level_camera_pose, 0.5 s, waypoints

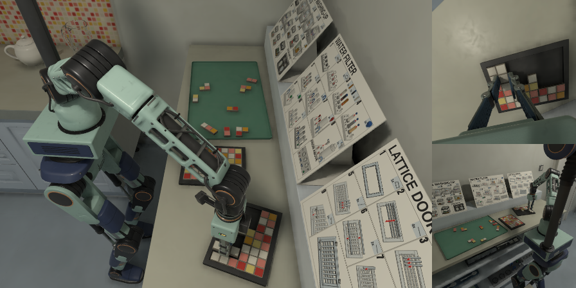R 35 785 357, 0 100 -1, 34 1 94, 24. Base. Camera 835, 1 73 69, 100 -1 0
R509696339500600499534501594024 B500500500

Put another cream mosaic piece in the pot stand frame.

R509698339500600499534501594018
